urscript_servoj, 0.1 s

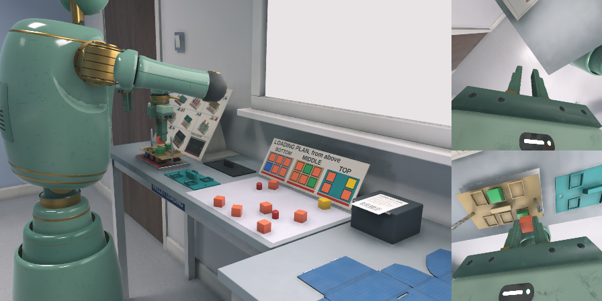R joints 88 18 -90 120 115 -114 138, 355 -25 110, 0 -1 -100, 3 -100 1, 24. L joints 96 84 -88 121 121 -105 20, 402 401 156, 1 0 -100, -77 -64 -1, 20. Torso joints 255. Base. Camera -283 -1366 441, 55 80 -25, 83 -56 0
servoj([1.5346, 0.3156, -1.5751, 2.0985, 2.0037, -1.9912, 2.4087]) # right
rq_move(199) # right
servoj([1.6696, 1.4666, -1.5290, 2.1049, 2.1078, -1.8373, 0.3470]) # left
rq_move(208) # left
set_torso([0.255])
set_base([0.000, 0.000, 0.0000])

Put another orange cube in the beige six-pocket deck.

servoj([1.5303, 0.1819, -1.5831, 1.9920, 1.9884, -1.9816, 2.4427]) # right
rq_move(217) # right
servoj([1.6702, 1.4674, -1.5286, 2.1070, 2.1085, -1.8373, 0.3484]) # left
set_base([0.000, 0.000, 0.0001])
